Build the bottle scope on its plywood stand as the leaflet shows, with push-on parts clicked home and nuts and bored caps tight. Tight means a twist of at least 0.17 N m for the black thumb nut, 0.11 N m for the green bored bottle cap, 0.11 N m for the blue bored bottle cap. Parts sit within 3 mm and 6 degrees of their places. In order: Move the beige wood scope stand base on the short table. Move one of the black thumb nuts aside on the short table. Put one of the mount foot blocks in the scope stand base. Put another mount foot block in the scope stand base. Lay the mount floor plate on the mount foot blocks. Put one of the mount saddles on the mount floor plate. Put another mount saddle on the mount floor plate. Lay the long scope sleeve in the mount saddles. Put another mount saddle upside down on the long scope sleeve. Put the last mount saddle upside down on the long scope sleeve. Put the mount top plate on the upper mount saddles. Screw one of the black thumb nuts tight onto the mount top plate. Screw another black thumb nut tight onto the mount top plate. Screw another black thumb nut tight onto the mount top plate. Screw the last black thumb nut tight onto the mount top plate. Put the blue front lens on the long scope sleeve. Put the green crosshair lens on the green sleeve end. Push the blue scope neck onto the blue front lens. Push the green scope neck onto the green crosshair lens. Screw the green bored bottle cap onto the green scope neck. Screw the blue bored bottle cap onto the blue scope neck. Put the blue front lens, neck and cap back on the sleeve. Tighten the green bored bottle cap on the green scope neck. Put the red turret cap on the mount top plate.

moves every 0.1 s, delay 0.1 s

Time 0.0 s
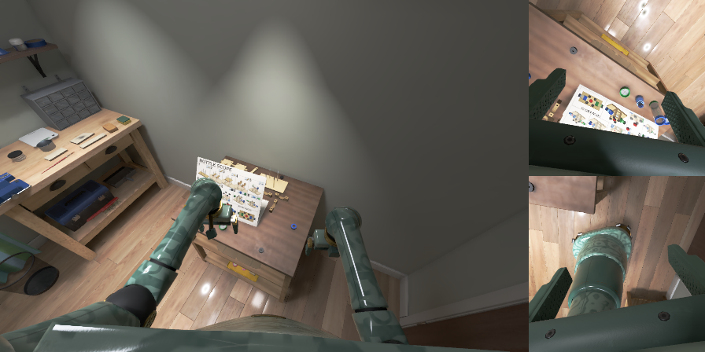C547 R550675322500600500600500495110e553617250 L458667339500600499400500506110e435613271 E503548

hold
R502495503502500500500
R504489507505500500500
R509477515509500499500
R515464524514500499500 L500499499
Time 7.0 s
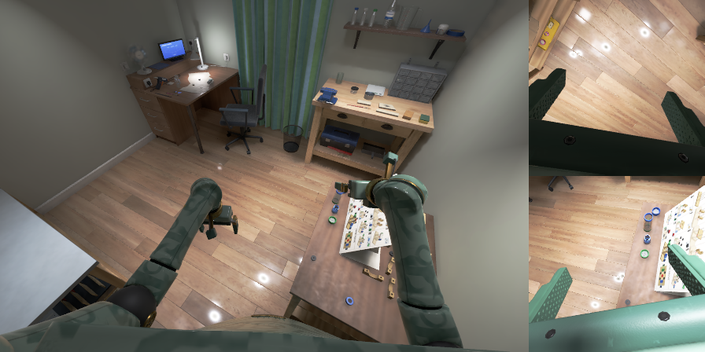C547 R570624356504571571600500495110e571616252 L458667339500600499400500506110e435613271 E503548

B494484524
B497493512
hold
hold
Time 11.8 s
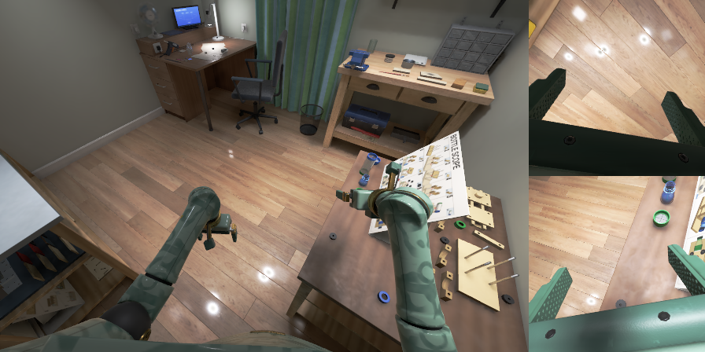C547 R569625349504571571600500495110e567618245 L458668331500600499400500506110e434616264 E503548

R500507500e499509501 L500507500e500509500
Re499503500 Le500503500
hold
hold
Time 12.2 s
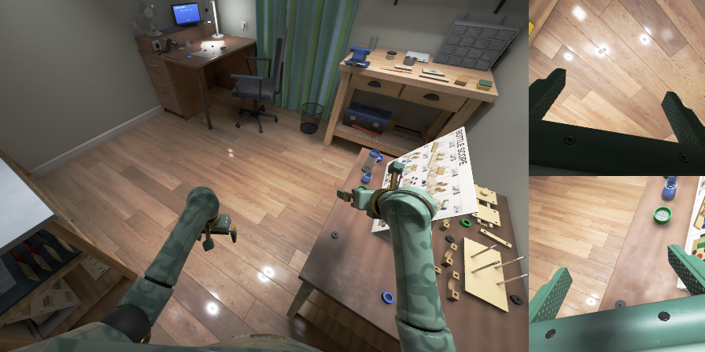C547 R569624348504571571600500495110e566617245 L458666331500600499400500506110e434615263 E503548

hold
R508500495498500500500
R516499488496499499500
R523500471494498499500
R527501455492498499500
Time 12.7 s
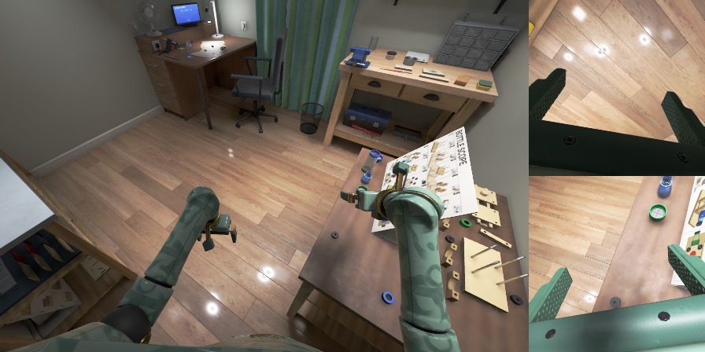C547 R573624345504573569600499495110e568617244 L458666331500600499400500506110e434615263 E503548

R529502445490498499500
R530502442489498499500
R531502441489498499500
R531502441489498499500
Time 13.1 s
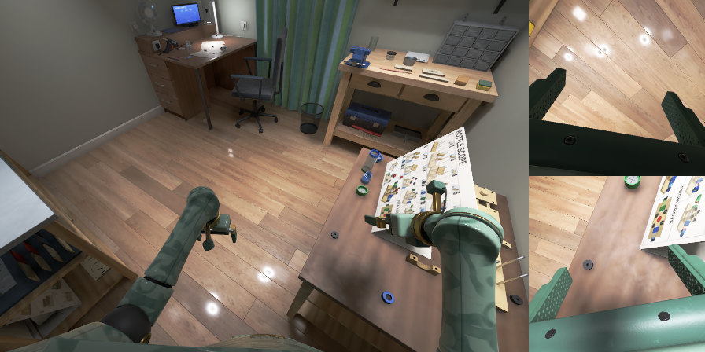C547 R585624323503581559600497499110e575617230 L458666331500600499400500506110e434615263 E503548

R532502441489498499500e520487460
R534502444489498500500e522483462
R544502454487497499500e532479472
R553502469487497499500e542476487
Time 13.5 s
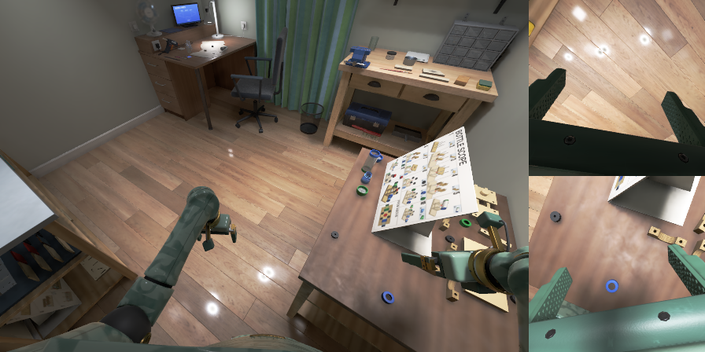C547 R599625298502589545600497502110e584611212 L458666331500600499400500506110e434615263 E503548

R559502490487497500500e548476507
R561501508488497500500e549477525
R562499518489498499500e546476535
R560499521490498499500e540476540
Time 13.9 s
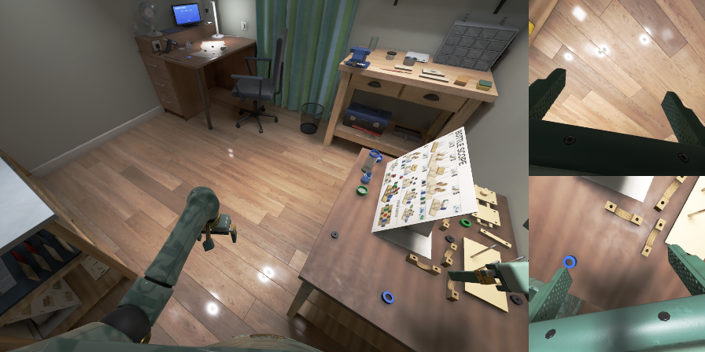C547 R624626292500596528600497508110e603601214 L458666331500600499400500506110e434615263 E503548

R559499521490498499500e533476543
R559500522490498499500e527475548
R560504522490498499500e521474552
R557510519490498499500e513475555
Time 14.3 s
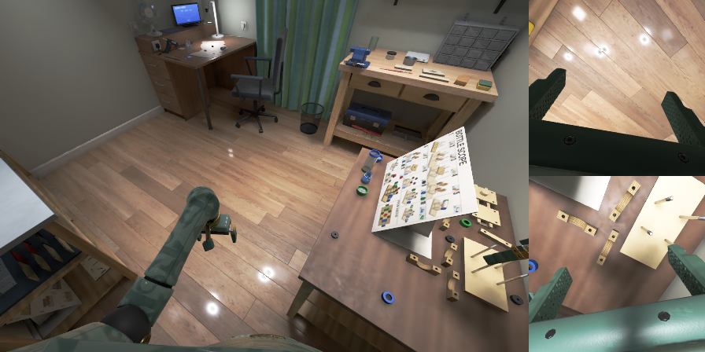C547 R650626302499599513599500512110e619590233 L458666331500600499400500506110e434615263 E503548

R543526510493498498500e503485543
R528541502496499498500
R515538499498499498500
R507526499
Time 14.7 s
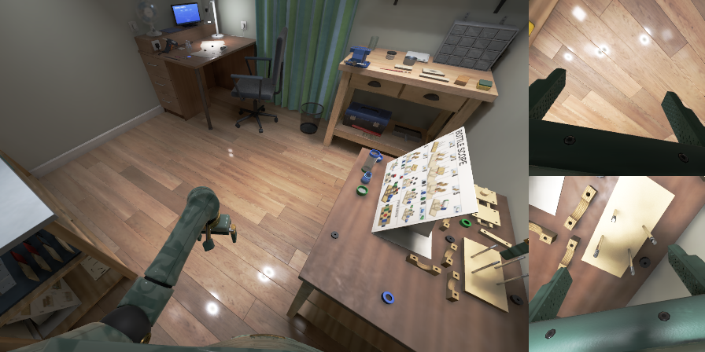C547 R670639306498600500599502515110e621582254 L458666331500600499400500506110e434615263 E503548

R503513499
R500505500500500498500
hold
hold
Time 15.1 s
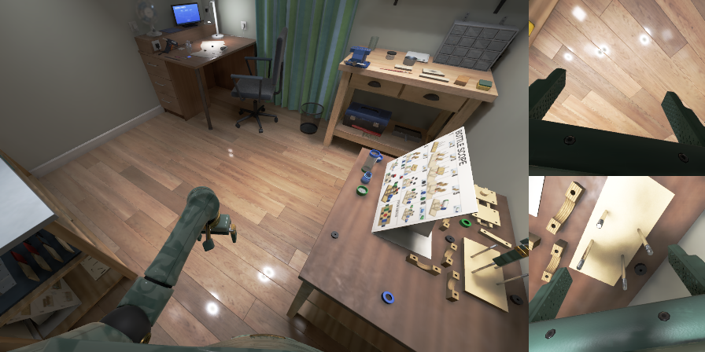C547 R671644306500600500599500515110e621582255 L458666331500600499400500506110e434615263 E503548

R500500500
hold
R499503500
R498510500
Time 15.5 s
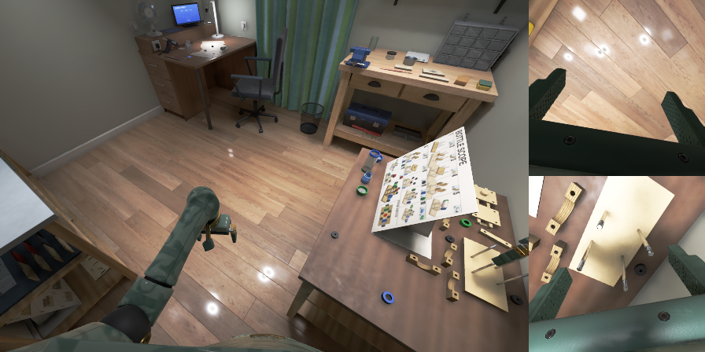C547 R671644306500600500599500516110e621582255 L458666331500600499400500506110e434615263 E503548

R498516501499499500500
R497519501
R498518501
R499515500500500500500
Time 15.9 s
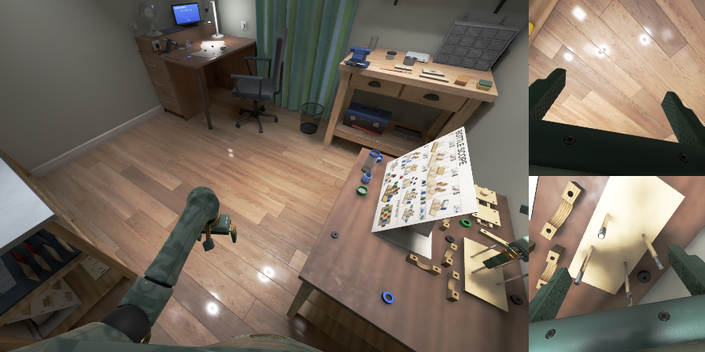C547 R670652306500600499599500516110e619583258 L458666331500600499400500506110e434615263 E503548

R500511500
R500510500
R499507500
hold
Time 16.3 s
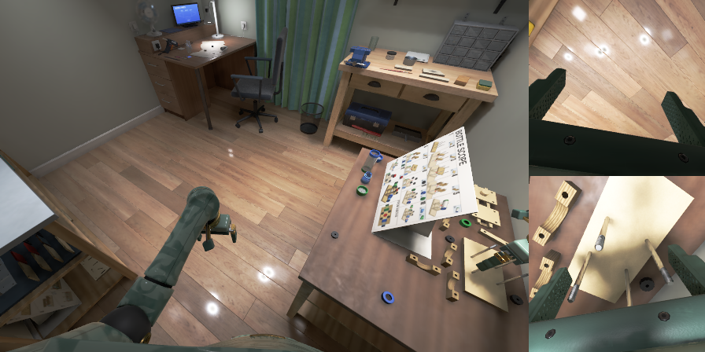C547 R670656307499600499599501516110e618583260 L458666331500600499400500506110e434615263 E503548

R500500499
hold
R501499499500500500460
R500499500500500500460
R500500500500500500460
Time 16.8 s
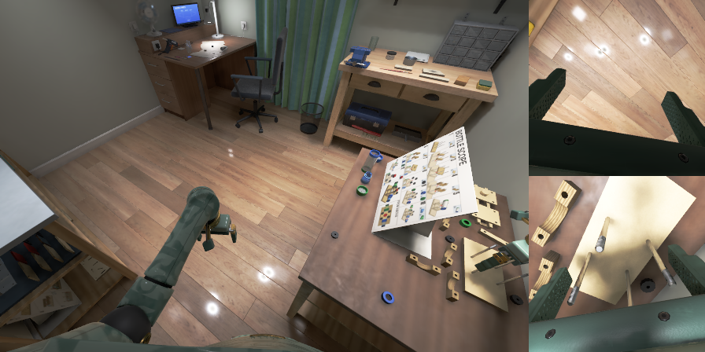C547 R670657306500600499599501516109e618583260 L458666331500600499400500506110e434615263 E503548

R499500500500500500490
R499500500500500500490
R499500500500500500490
R499498500
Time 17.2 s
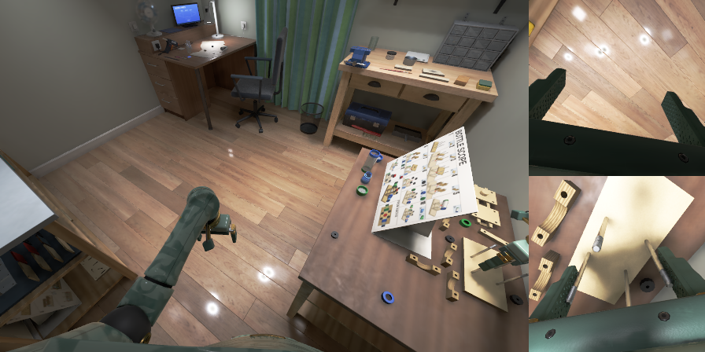C547 R670657306499600499599501516089e618583261 L458666331500600499400500506110e434615263 E503548

R499494500
R500488500
R501483500
R500483500
